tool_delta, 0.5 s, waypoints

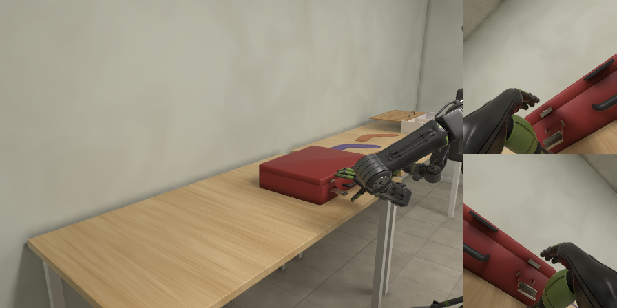R 688 549 1682, -60 56 57, -40 -83 38, 96, tips 15 -12 123, 21 106 124, 4 106 125, -12 107 121, -28 104 102. L 461 545 1452, -60 54 59, 40 84 -37, 96, tips 15 13 123, 21 -106 124, 4 -106 126, -13 -107 122, -28 -103 103. Base. Camera 628, -1 26 96, 100 2 0

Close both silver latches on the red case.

R502501501500500500500t500500500i500500500m500500500r500500500l500500500 L500500500500500500500t500499500i500500500m500500500l500499500 B500500500
